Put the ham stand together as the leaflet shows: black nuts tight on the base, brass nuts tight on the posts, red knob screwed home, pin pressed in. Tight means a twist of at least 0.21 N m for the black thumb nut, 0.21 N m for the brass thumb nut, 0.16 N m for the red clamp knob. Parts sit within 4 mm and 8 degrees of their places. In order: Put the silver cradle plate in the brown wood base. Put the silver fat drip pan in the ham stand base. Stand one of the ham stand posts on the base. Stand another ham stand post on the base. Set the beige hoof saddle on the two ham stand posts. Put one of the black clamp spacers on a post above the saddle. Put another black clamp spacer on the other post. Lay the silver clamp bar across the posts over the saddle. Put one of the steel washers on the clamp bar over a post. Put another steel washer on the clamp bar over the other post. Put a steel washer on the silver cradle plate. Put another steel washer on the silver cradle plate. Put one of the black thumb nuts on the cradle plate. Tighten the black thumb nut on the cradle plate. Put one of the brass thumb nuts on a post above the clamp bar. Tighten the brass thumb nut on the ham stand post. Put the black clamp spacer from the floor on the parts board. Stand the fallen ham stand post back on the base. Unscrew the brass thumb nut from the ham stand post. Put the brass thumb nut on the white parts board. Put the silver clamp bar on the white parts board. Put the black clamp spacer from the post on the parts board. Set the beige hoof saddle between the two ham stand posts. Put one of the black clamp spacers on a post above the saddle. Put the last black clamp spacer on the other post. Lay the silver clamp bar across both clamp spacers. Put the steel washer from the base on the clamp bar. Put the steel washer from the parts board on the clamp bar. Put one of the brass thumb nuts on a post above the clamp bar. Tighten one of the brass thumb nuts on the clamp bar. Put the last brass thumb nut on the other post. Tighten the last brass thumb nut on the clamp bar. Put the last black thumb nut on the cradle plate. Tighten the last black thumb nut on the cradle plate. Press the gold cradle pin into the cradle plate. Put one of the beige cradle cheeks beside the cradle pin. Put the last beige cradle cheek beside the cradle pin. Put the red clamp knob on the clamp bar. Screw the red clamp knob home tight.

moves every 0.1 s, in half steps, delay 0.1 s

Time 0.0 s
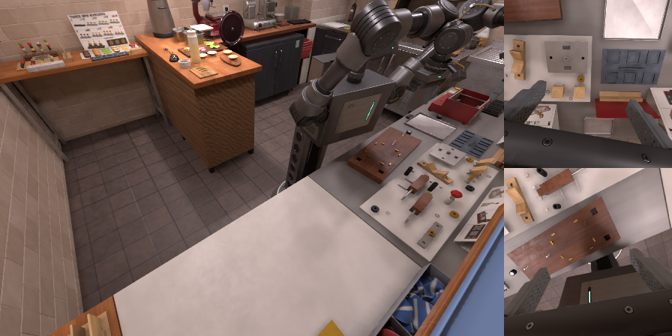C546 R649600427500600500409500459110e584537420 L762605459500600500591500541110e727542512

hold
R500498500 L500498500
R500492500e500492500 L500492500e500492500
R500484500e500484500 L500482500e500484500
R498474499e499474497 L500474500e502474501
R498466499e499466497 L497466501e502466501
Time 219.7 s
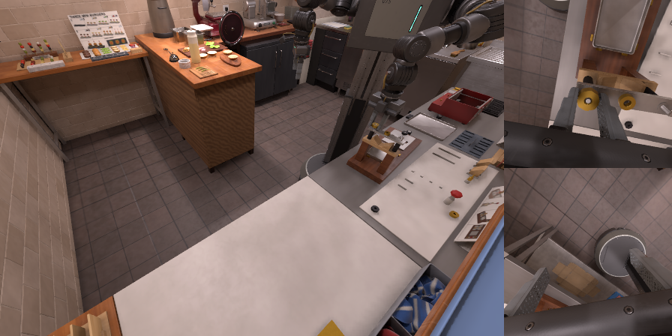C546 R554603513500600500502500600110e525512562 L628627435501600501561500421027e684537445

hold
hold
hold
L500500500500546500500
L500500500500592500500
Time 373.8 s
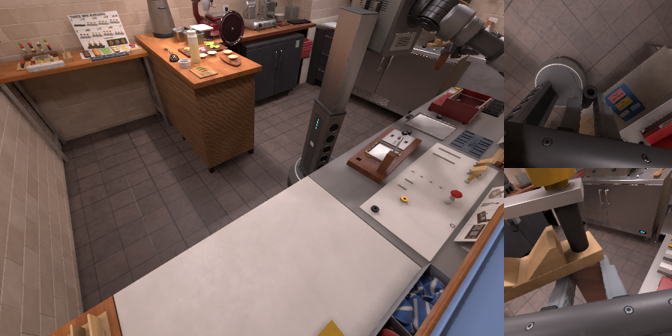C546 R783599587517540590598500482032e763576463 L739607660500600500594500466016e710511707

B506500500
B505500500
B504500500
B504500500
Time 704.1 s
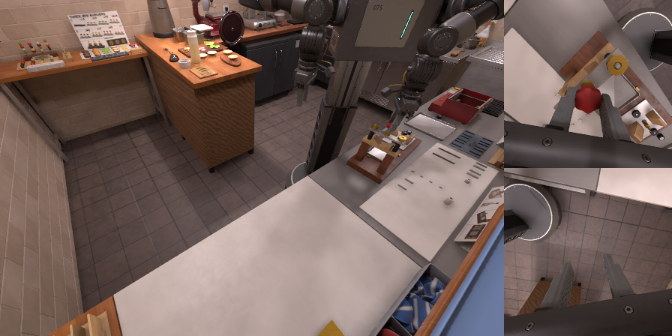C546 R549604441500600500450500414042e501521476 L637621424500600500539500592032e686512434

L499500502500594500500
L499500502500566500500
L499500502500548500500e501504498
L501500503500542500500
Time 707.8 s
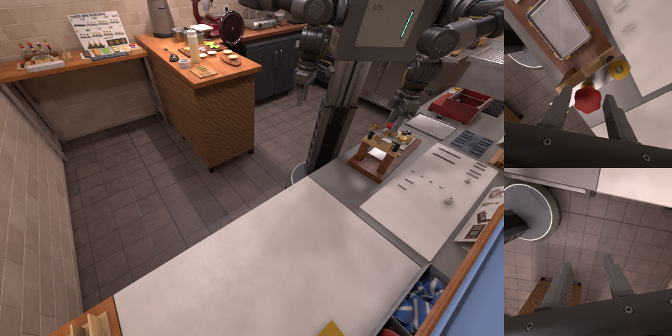C546 R548604441500600500450500414042e501521476 L637621424500600500497500400043e693528429

L500500500502368501500e497498501
L502500501502394501460
L502500501500442500460e499488502
L502500501500482500460
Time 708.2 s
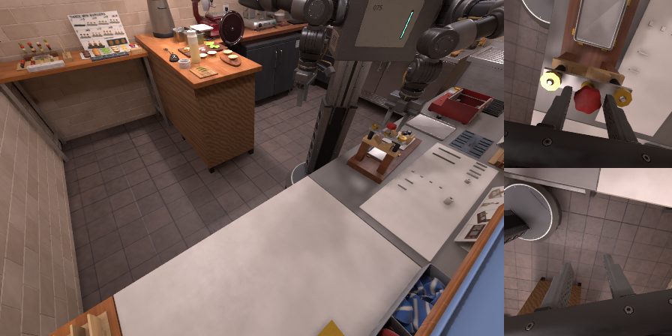C546 R548604441500600500450500414042e501521476 L637621424500600500572500431043e693528429

L500500500500498500467
hold
hold
L500500500500526500500
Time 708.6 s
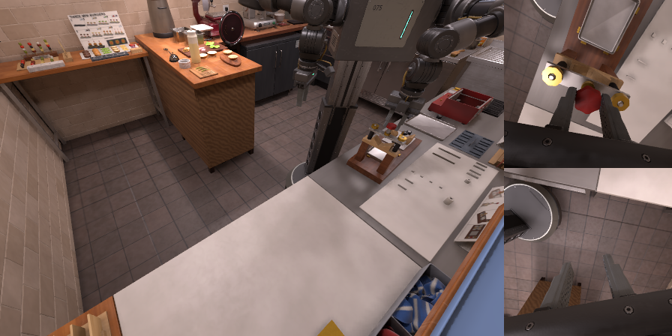C546 R548604441500600500450500414042e501521476 L637621424500600500578500437032e693527429

L500500500500570500500
L500500500500606500500
L500500500499622502500e491472507
L500500500499624502500
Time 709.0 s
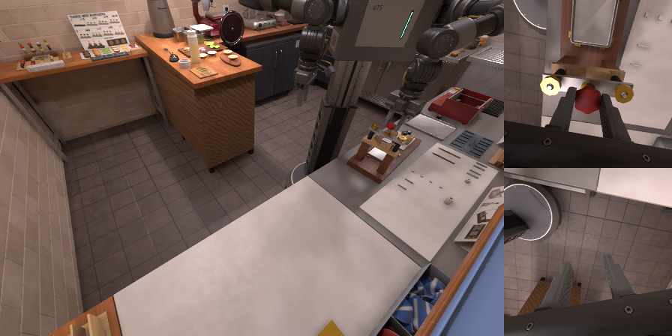C546 R549604441500600500450500414042e501521476 L637621424500600500548500412032e692525429

L500500500499626502500
L500500500500624500500
L500500500500626500500e487470510
L499500502500624500500
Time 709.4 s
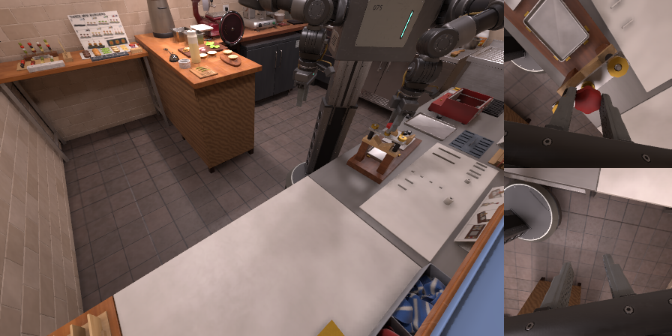C546 R548604441500600500450500414042e501521476 L637621424500600500467500406032e690520431

L501500503499624502500
L499500502500624500500e484470513
L499500502500624500500
L500500500500626500500e491488505
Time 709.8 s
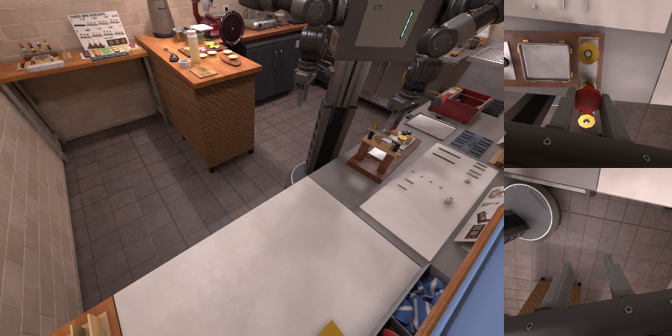C546 R548604441500600500450500414042e501521476 L637621424500600500408500461032e687515433

L501500503500624500500
L500500500500624500500e503502499
L500500500500626500500
L500500500502626501500e505504498
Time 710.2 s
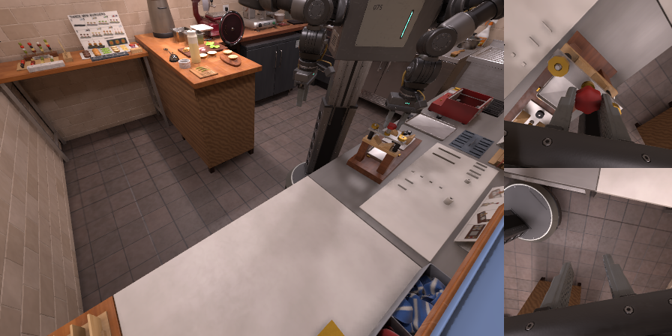C546 R548604441500600500450500414042e501521476 L637621424500600500409500542032e685512434

L502500501500624500500
L502500501500622500500e505502498
L502500501500624500500e503506497
L502500501502626501500e506506496
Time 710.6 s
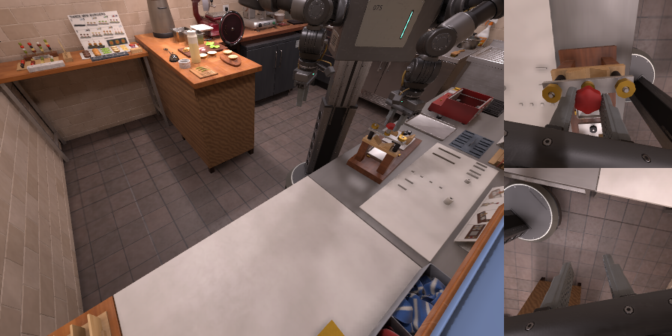C546 R548604441500600500450500414042e501521476 L637621424500600499471500596032e685512434

L502500501502624501500e500500500
L502500501500624500500e500500500
L500500500500624500500e500502500
L500500500500624500500e500502500
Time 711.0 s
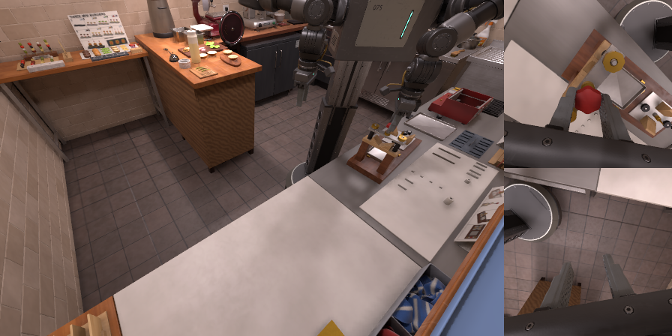C546 R548604441500600500450500414042e501521476 L637621424500600499552501585032e686512434

L500500500500624500500
L502500501500598500500
L502500501500556500500
hold
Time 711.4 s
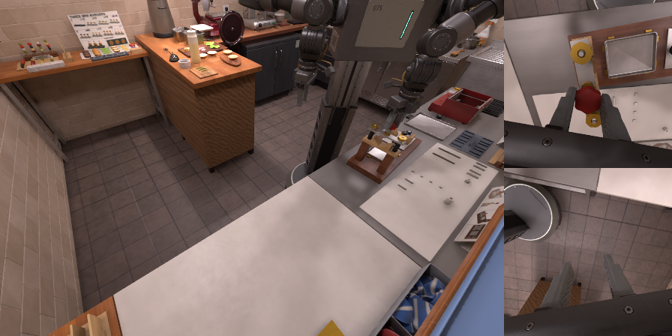C546 R549604441500600500450500414042e501522476 L637621424500600500597501523032e685511434

hold
hold
L501500498500500500514
L501500498500500500511
